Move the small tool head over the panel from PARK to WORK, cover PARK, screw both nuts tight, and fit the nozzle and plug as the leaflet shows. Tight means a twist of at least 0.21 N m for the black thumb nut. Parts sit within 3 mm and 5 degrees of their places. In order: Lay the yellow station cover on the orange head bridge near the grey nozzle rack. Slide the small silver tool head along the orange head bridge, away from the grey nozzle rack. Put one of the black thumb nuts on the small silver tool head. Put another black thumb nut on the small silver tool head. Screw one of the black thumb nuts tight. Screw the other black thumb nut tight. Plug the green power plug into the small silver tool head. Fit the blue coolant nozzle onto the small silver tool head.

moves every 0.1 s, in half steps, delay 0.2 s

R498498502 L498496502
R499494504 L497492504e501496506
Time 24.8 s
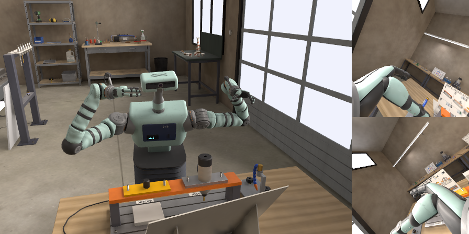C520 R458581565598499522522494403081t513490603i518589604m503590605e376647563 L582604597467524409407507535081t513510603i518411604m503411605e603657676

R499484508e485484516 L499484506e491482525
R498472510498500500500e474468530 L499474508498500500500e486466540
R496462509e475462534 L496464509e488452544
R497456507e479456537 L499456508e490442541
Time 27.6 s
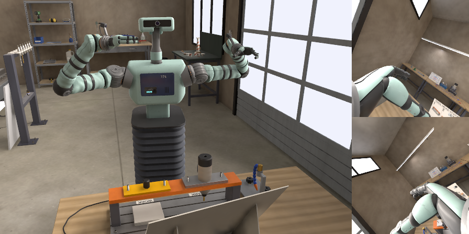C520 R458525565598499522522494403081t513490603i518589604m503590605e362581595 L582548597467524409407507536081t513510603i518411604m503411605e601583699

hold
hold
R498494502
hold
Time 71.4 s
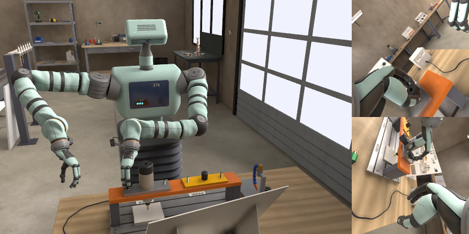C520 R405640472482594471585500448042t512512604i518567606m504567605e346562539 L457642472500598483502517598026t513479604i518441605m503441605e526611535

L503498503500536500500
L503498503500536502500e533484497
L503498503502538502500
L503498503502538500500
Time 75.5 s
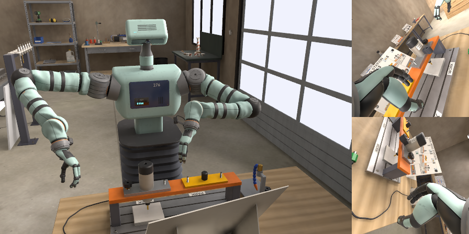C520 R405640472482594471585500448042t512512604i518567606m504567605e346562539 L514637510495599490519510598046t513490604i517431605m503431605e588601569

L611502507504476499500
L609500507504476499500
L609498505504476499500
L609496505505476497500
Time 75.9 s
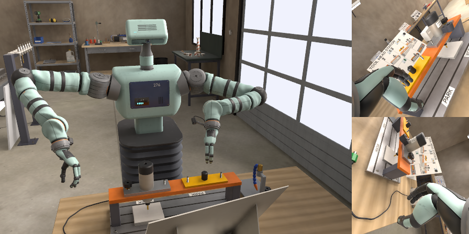C520 R405640472482594471585500448042t512512604i518567606m504567605e346562539 L541638512497600493499507600046t513490604i517431605m503431605e597591586

L609494505504476499500
L610492503504476499500
L610490503502476498500
L610488503503474497500
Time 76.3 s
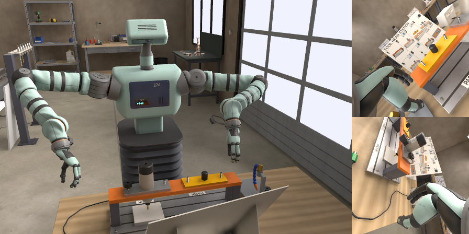C520 R405640472482594471585500448042t512512604i518567606m504567605e346562539 L562637513498600496483504599046t513490604i517431605m503431605e600581599

L608490502505474497500
L604502502504476499500
L596518502502480498500
L567546502502486498500
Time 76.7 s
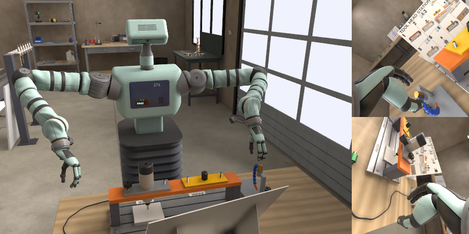C520 R405640472482594471585500448042t512512604i518567606m504567605e346562539 L586637514499600499465501594046t513490604i517431605m503431605e600574605

L536572502502490498500
L514586501e501550486
L502586502e499550485
L495576503
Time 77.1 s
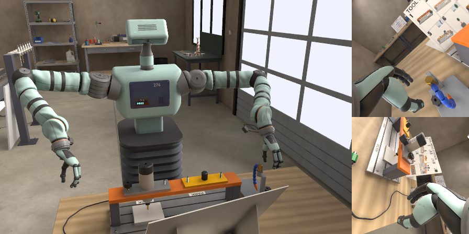C520 R405640472482594471585500448042t512512604i518567606m504567605e346562539 L597651514499600501458499591046t513490604i517431605m503431605e601581604

L495562503
L498532502
hold
L498498502
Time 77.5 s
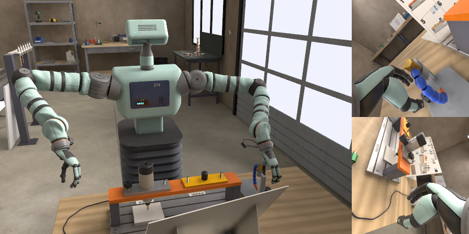C520 R405640472482594471585500448042t512512604i518567606m504567605e346562539 L596664514500600501458499591046t513490604i517431605m503431605e600589602

hold
hold
hold
hold
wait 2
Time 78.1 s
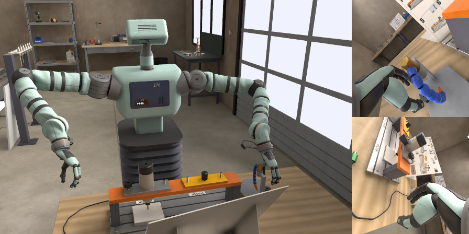C520 R405640472482594471585500448042t512512604i518567606m504567605e346562539 L596664514500600500458500591046t513490604i517431605m503431605e600590602

L498514502t500501500i500499500m500499500
L498532502
L498538500
L498536502t500501500
L500532502
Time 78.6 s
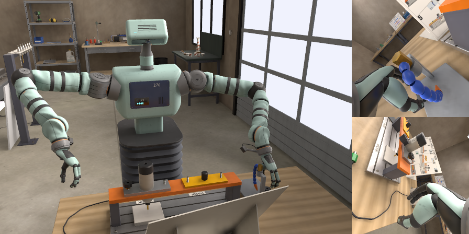C520 R405640472482594471585500448042t512512604i518567606m504567605e346562539 L596670513500600500458499591047t513490604i517431605m503431605e599594601

L500528502
L500516502
hold
hold
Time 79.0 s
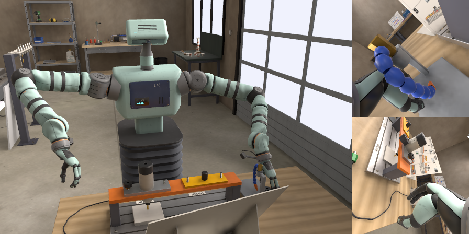C520 R405640472482594471585500448042t512512604i518567606m504567605e346562539 L596677514500600500458499591048t513491604i517431605m503431605e598599600

hold
Lt500494500i500506500m500506500
Lt500488500i500511500m500511500
Lt500488500i500512500m500512500
Lt500499500i500501500m500501500
Lt500495499i500503499m500502499
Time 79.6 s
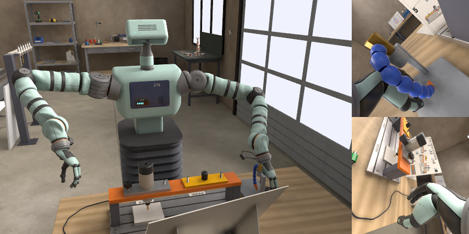C520 R405640472482594471585500448042t512512604i518567606m504567605e346562539 L596677514500600500458500591034t513484604i517438605m503438605e598599600

Lt501492498i500505499m500502499
Lt501490498i500507499m501504499
Lt501494499i500504499
Lt500494499i500505499
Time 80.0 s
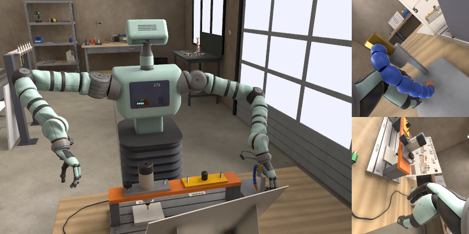C520 R405640472482594471585500448042t512512604i518567606m504567605e346562539 L596677514500600500458500591026t513480604i517441605m503441605e598599600

hold
Lt500493499m500503499
L500486502
L500462502t501492498
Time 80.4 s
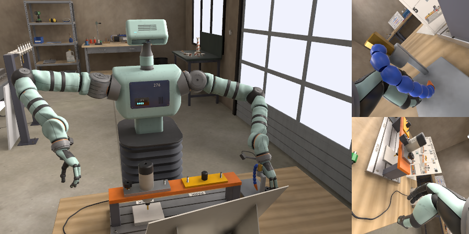C520 R405640472482594471585500448042t512512604i518567606m504567605e346562539 L596677514500600500458500591026t513480604i518442605m504441605e598599600

L498436502i500505499
L498416502t501491498
L500402502
L500394502
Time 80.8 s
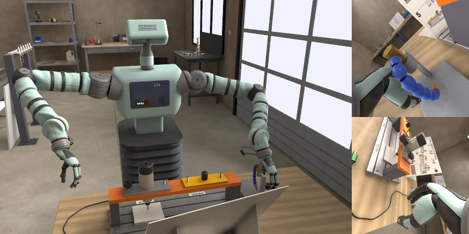C520 R405640472482594471585500448042t512512604i518567606m504567605e346562539 L596667514500600500458500591026t513479604i518442605m504441605e600590602

L498392502
L496390501
L478400497
L449416491
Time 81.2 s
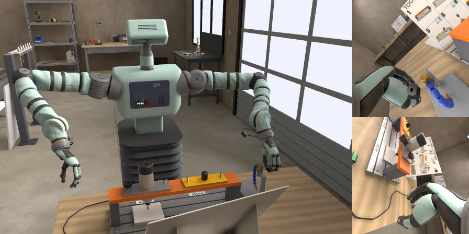C520 R405640472482594471585500448042t512512604i518567606m504567605e346562539 L596642514500600500458500591026t513479604i518442605m504441605e601576605

L423442486500498500500
L405472484
L395492482
L394498482500498502500e491540429
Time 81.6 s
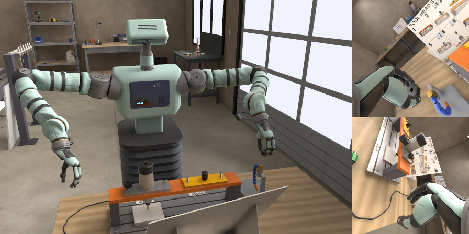C520 R405640472482594471585500448042t512512604i518567606m504567605e346562539 L583630511500600500457500590026t513479604i518442605m504441605e600575600

L394500482e482538419
L393500483500498500500e474536411
L393498483
L395498484500498500500
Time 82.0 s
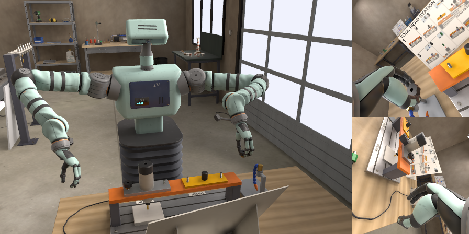C520 R405640472482594471585500448042t512512604i518567606m504567605e346562539 L560630506500600500456500590026t513479604i518442605m504441605e597583583

L395500484
L395500482
L395498482500498502500
L395498484
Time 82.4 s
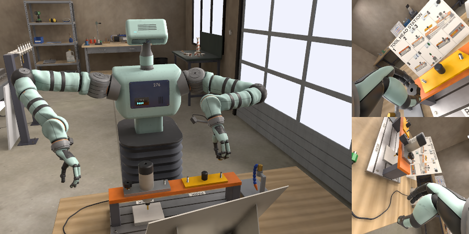C520 R405640472482594471585500448042t512512604i518567606m504567605e346562539 L537630502500600500455500589026t513479604i518442605m504441605e587589562

L397500482500498500500
L402500479t502492499i499506499
L407502474
L413504465
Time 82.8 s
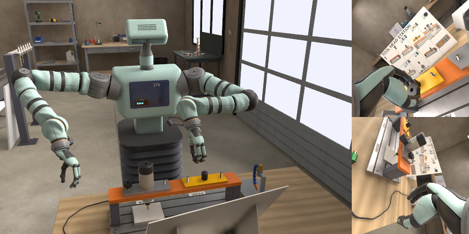C520 R405640472482594471585500448042t512512604i518567606m504567605e346562539 L514631496500600500453500588026t513479604i518442605m504441605e570588544

L423506457e418516460
L435510447e425522470
L450514446498498502500e437522480
L466518458
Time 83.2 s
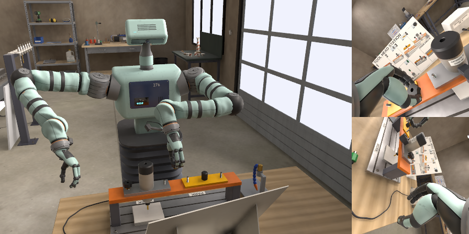C520 R405640472482594471585500448042t512512604i518567606m504567605e346562539 L495633487501600501453499588026t514480604i517442605m504441605e552590534

L483514476
L496506491
hold
hold
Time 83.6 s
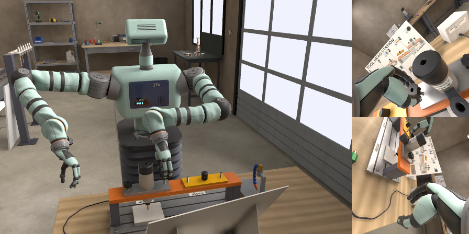C520 R405640472482594471585500448042t512512604i518567606m504567605e346562539 L488637479501600501452500588026t514480604i517442605m504441605e545593532

Lt500492498m500503500
hold
hold
L503496503
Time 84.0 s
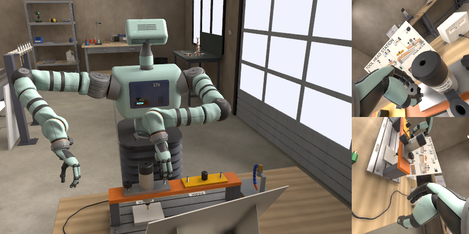C520 R405640472482594471585500448042t512512604i518567606m504567605e346562539 L489637478500600500452500588026t514480604i517442605m504441605e545593532

hold
hold
hold
L503502505
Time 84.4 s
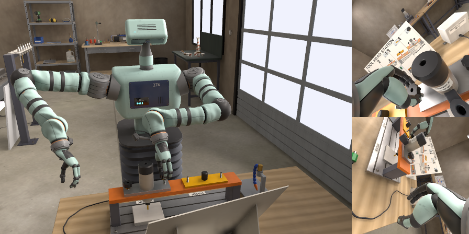C520 R405640472482594471585500448042t512512604i518567606m504567605e346562539 L489637478500600500452500588026t514480604i517442605m504441605e545593532

L505508505
L505510505
L503510505
L501512504t499491498
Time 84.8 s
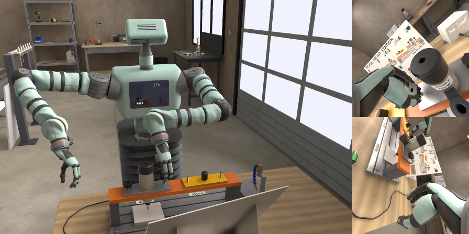C520 R405640472482594471585500448042t512512604i518567606m504567605e346562539 L489638479500600500452500588026t514480604i517442605m504442605e546594533

L502514502500502500500
L502508502500516500500
L503500503500530500500
L505500503500536500500
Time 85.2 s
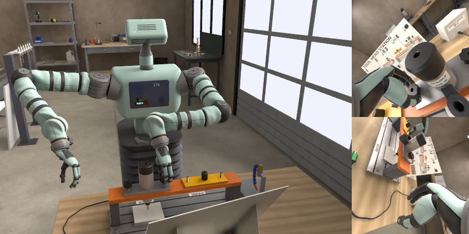C520 R405640472482594471585500448042t512512604i518567606m504567605e346562539 L489641479500600500457500590025t513480604i517442605m504442605e547596534

L503500503500538500500
L503498503500538500500
L503498503500536502500
L503500503500536502500
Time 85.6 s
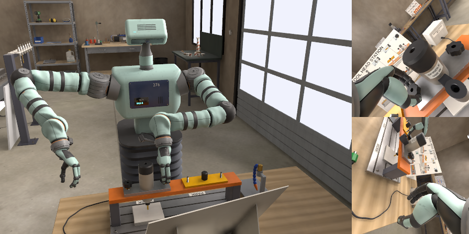C520 R405640472482594471585500448042t512512604i518567606m504567605e346562539 L489641479500600500483500599026t514480604i517442605m504442605e553598536

L503498503500538500500
L503498503500538500500
L503498503500534500500
L503498503500522500500
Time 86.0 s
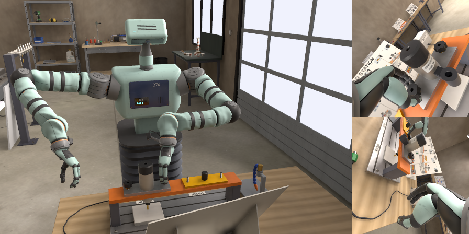C520 R405640472482594471585500448042t512512604i518567606m504567605e346562539 L489641479500600500511500599025t514480604i517442605m504442605e558598539

Lt497492498
hold
hold
R522494505503504495500 Lt499496499i500503499m500501499
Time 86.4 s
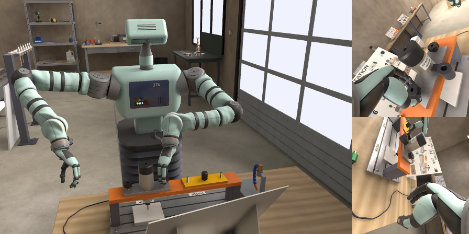C520 R405640472482594471585500448042t512512604i518567606m504567605e346562539 L489641479500600500520500598026t513480604i517442605m504442605e559598539

R544492505505510487500 L503496503t501500500i500499500m500501500
R566490506508514481500 L503480503t501501500m500499500
R578488508511518476500 L503462505500500502500t500502500i500498500m500498500
R584486510510518473500 L505460513494498509500t500502500i500498500m500498500
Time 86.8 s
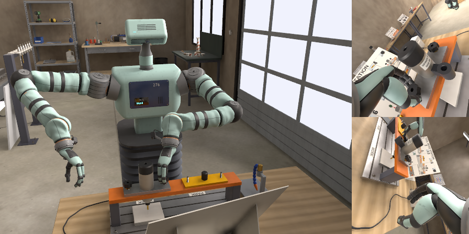C520 R413639473489596476581495442042t512512604i518567606m504567605e348563536 L489640479500600500520500598028t514481604i518440605m504441606e559598539

R584486510510518473500e524516462 L508472522486496516500t499505500i500495500m500494500
R586486510512518474500 L510488529484494519500t499508500i500492500m500491500
R586486510512520472500 L512498529483492521500
R584488510510520471500 L509502526484494519500m500496500
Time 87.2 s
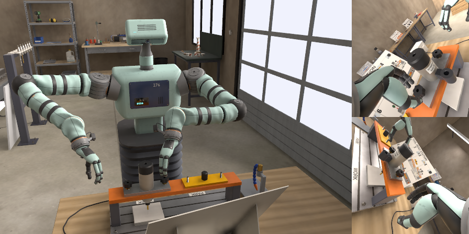C520 R432637475505599486570486430042t512512604i518567606m504567605e353567528 L490634483491599491517510598037t514485604i518436605m503436605e565599543

R580490509510518473500 L506500522486496516500
R566490508508514479500
R550492506506510483500
R528494504502506490500
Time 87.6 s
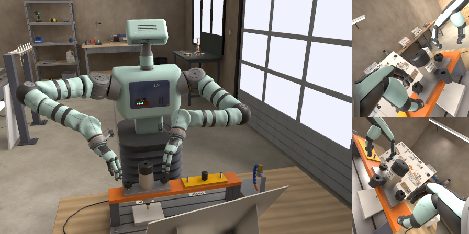C520 R449635477522597492557481420042t512512604i518567606m504567605e359573521 L491635486480596482512521597045t513489604i518432605m503431605e570605549

L499498504
hold
hold
hold
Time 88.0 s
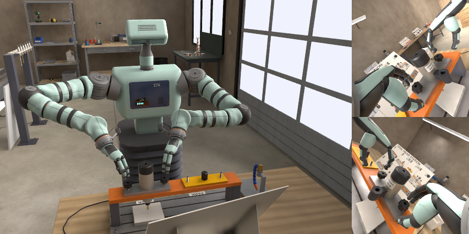C520 R453635477525596493554479418042t512512604i518567606m504567605e361575519 L491635486481596482512521597045t513489604i518432605m503431605e570605549

hold
Lt504499501i500497500m500499500
Lt524487499i501486499m500491501
Lt542467489i502469493m500471500
Lt542449474i504459484m500454490
